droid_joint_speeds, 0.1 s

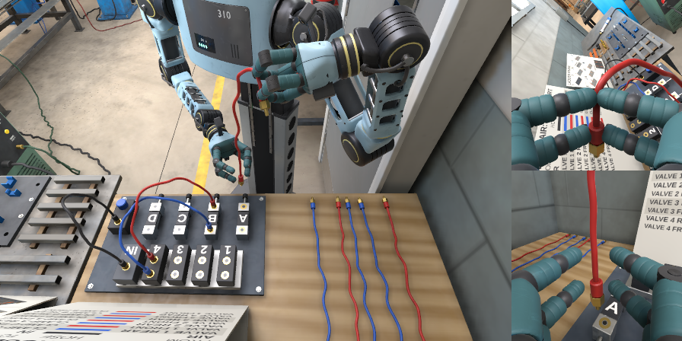R joints -11 18 -59 114 -26 -5 115, 297 158 1009, 52 85 -3, 85 -52 0, 24, tips 18 -21 131, 19 19 131, -19 19 131, -19 -21 131. L joints 11 36 48 139 111 -95 30, 344 250 1318, 53 -80 -29, -67 -20 -71, 0, tips 19 8 108, 19 -7 107, -19 -12 107, -19 12 108. Torso joints 805. Base. Camera 670 483 1591, -52 -38 -77, -53 84 -6

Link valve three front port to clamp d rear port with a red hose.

[0.00, 0.00, 0.00, 0.00, 0.00, 0.00, 0.00, 0.57, 0.000, 0.018, -0.003, 0.000, -0.009, -0.004, 0.000, 0.000, 0.000, 0.000, 0.018, -0.004, 0.00, 0.00, 0.00, 0.00, 0.00, 0.00, 0.00, 1.00, 0.000, 0.000, 0.000, 0.000, 0.000, 0.000, 0.000, 0.000, 0.000, 0.000, 0.000, 0.000, 0.000, 0.000, 0.000, 0.00]
